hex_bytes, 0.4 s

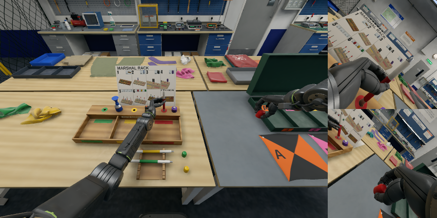R 397 362 333, 0 100 0, -4 0 100, 18, tips 14 24 104, 20 54 105, 5 54 105, -9 36 47, -19 35 43. L -6 491 565, 84 1 54, 54 1 -84, 9, tips 12 -26 105, 17 -47 106, 4 -48 106, -11 -49 102, -23 -43 92. Base. Head 0 45. Camera 639, 0 71 71, 100 0 0

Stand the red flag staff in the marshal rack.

800800800800800800F798008008008008008008008008008008008008008008007E17FD7FF800800800FFF80080080080080080080080080080D8147F5800800800800800800800800
